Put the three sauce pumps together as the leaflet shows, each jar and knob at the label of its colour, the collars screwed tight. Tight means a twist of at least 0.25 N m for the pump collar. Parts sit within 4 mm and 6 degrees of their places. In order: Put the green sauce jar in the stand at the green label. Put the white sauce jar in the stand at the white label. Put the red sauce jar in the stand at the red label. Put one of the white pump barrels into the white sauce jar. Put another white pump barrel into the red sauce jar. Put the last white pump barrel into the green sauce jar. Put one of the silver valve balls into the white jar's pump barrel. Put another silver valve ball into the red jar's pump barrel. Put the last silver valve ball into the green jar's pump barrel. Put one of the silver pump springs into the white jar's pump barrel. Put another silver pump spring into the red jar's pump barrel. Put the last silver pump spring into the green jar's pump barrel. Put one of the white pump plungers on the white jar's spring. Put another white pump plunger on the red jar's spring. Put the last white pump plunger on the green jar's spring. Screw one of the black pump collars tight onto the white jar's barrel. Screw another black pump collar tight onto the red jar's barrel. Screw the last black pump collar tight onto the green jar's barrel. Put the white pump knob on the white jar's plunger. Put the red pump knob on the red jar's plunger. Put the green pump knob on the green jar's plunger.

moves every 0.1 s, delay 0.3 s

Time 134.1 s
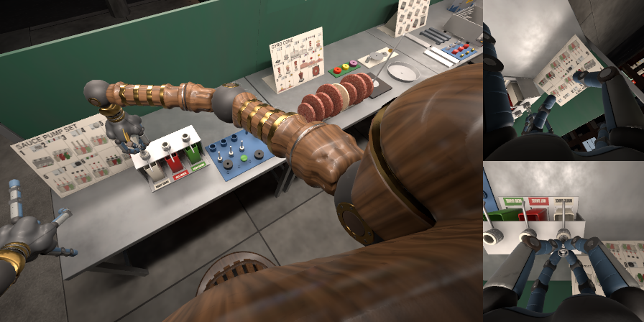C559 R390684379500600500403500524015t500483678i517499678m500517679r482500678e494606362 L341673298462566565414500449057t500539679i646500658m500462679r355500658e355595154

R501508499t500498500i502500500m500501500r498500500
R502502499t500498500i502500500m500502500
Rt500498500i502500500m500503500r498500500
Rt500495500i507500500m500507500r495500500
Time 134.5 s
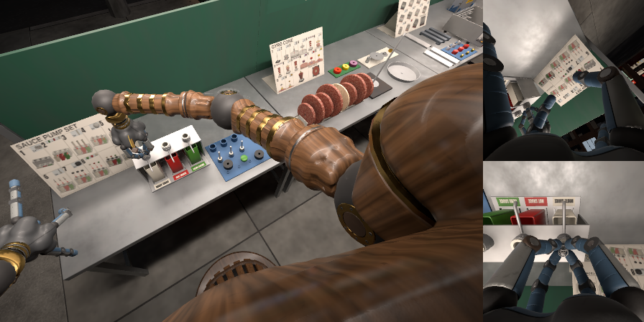C559 R390693379500600500403500524017t500481678i518499679m500518679r481499679e493610359 L341673298462566565414500449057t500539679i646500658m500462679r355500658e355595154

Rt500495500i508500500m500508500
Ri509500501m500509501
Ri504500500m500504500
R503496500i500501500m500500501
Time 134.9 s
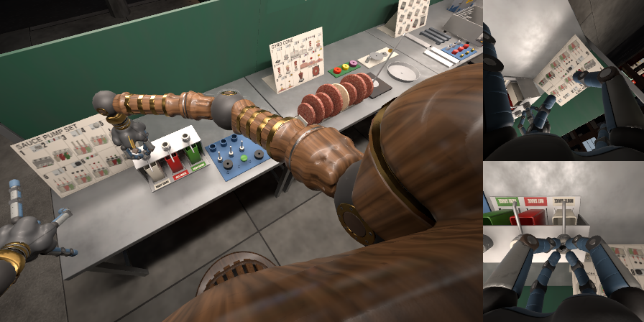C559 R390693379500600500403500524022t500478678i520500678m500520678r478499679e493610359 L341673298462566565414500449057t500539679i646500658m500462679r355500658e355595154

R509488503
R517481508t500496500i503500500m500502500r496501500e513493512
R530486515e526497516
R544496522e537504516
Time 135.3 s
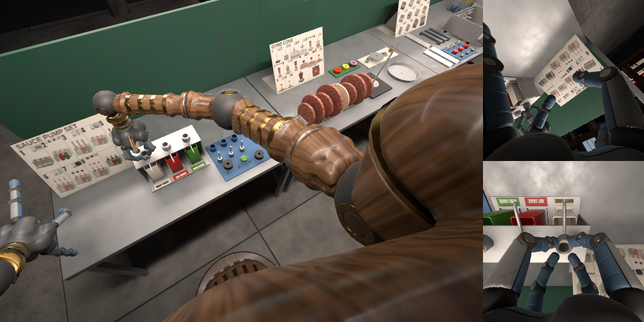C559 R391692379500600500403500524033t500474678i527500678m500527679r475499679e493610359 L341673298462566565414500449057t500539679i646500658m500462679r355500658e355595154

R550500526m500502500r498500500e542507515
R550500527e541506513
R549500527e538505510
R549499527e538503508
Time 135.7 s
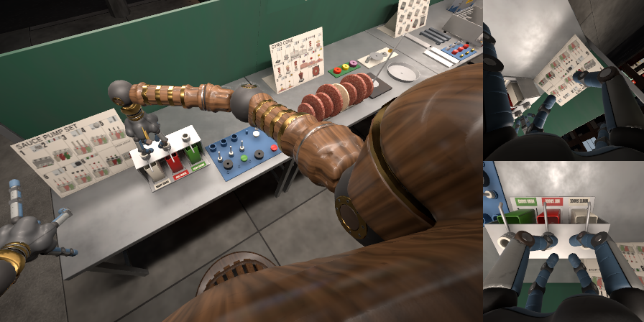C559 R403688386500600501403500524038t500471678i529500678m500529679r471500679e507610366 L341673298462566565414500449057t500539679i646500658m500462679r355500658e355595154

R549499526e538502507
R549499525e536501506
R549502525e536502503
R550505526e535503501
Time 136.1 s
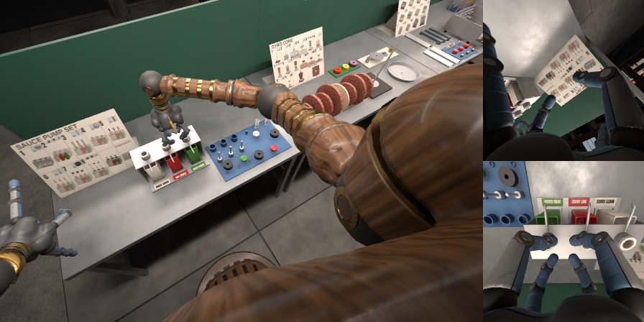C559 R427688399500600500403499524039t500470678i530500678m500530679r471500679e526613371 L340673298462566565414500449057t500539679i646500658m500462679r355500658e354595154

R550506525e534503500
R550506525e533501499
R548506524e530500498
R547507524e528500497
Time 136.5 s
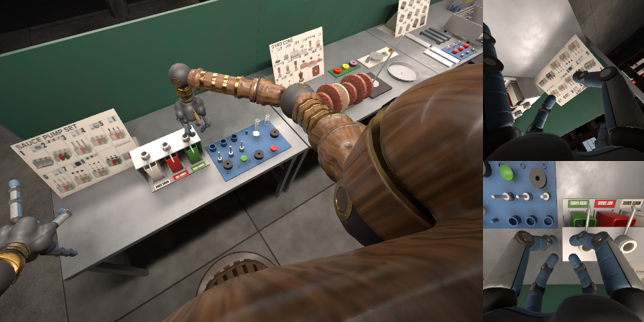C559 R449690411500600500403500524039t500470678i530500678m500530679r470500679e545614373 L340673298462566565414500449057t500539679i646500658m500462679r355500658e354595154

R547509525e525500497
R546509526
R546510526
R547511524
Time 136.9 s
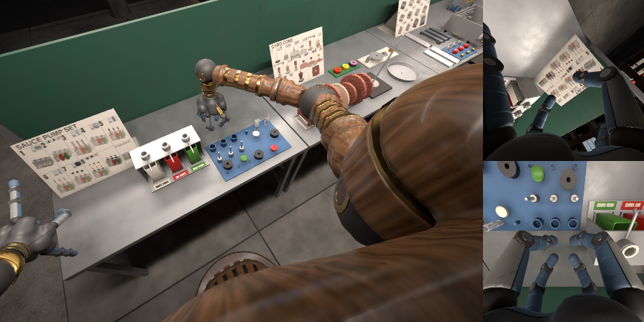C559 R467693421500600500403500524039t500470678i530500678m500530679r470500679e560615372 L340673298462566565414500449057t500539679i646500658m500462679r355500658e354595154

R548511524e519499496
R547512524e517497497
R547512524e514498497
R546512524e511499497
